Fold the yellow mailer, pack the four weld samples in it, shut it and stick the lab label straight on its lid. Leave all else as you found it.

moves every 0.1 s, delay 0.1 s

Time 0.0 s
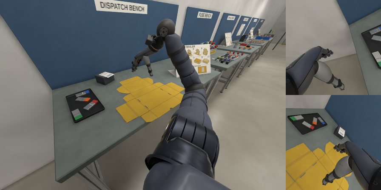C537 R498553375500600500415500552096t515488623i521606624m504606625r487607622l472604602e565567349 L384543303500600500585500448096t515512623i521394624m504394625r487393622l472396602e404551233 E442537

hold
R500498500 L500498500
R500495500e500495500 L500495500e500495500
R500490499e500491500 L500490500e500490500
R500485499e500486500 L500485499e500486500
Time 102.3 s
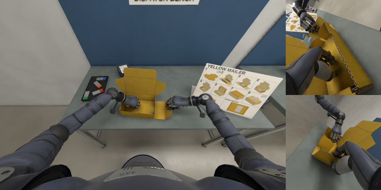C552 R547647336457590506411456513004t516539621i520557624m504559624r487558622l473560610e607614257 L481656344504596526401502511021t515472624i521437625m504435625r487434622l473432609e405609278 E500552

Rt499490502i501508501m500506501r500508500l500507500 Li501492502
Rt500497501i501498501m500496500r500495500l500497500
Ri500498501m500496501l500493499
Rt500501500i500496500m500496500r500494499l500493499 Li501491503
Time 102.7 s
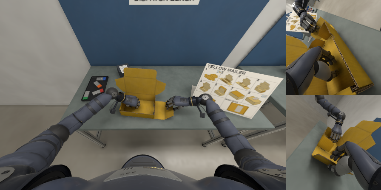C552 R547647336457590506411456513017t515529624i521561625m504561625r487558622l472560610e607614257 L482656344504596526401502511022t515472624i521436625m504435625r487434622l473432609e405609278 E500552

Ri500494500m500495500r500495499l501495500
Rm500495500r500497500
Ri500494500m500495500 Li501490502
hold
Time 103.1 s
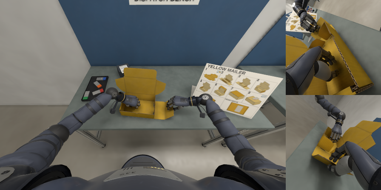C552 R547647336457590506411457513010t515529624i521554626m504554625r487551622l473553610e607614257 L482656344504596526401502511022t515472624i521436626m504435625r487434622l473432609e405609278 E500552

Rt501507498i499497498m500500499r500498500l500498500 Li501489502
Rt501514496i499495497m500499498
Rt502521494i499492496m500497498 Li501489502
Rt502518494r501497499
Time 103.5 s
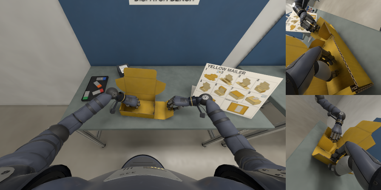C552 R547647336457590506411457513001t515535623i520549624m504552624r487550622l473551610e607614257 L481656344504596526401502511022t515472624i521436625m504435625r487434622l473432609e405609278 E500552

Ri500492497m500497499r501495498 Li501488502
R499498502500500499500t502516494i500490496m500496499r501494497l500498499
R495489502498500492500
R490480503497500486500t502517494
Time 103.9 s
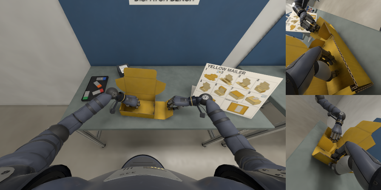C552 R547646336459591506410459513000t515536623i522549624m504550624r487550622l473550609e608613259 L481656344504596526401502511022t515472624i521436625m504435625r487434622l473432609e405609278 E500552

R484477503497500485500 Li502488502
R480477504498501487500
R478480504498501488500 Li502488502
R476482505498500489500
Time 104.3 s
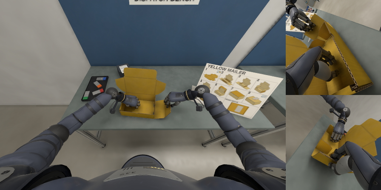C552 R540636336480598503403479514000t515536623i522548624m504550624r487550622l472550609e608608268 L481656344504596526401502511022t515472624i521435625m504435625r487434622l473432609e405609278 E500552

R474484505498500489500 Li501488502
R472486505498501489500l501499500
R471489505498501488500t502518493 Li501487502
R470492506498500488500
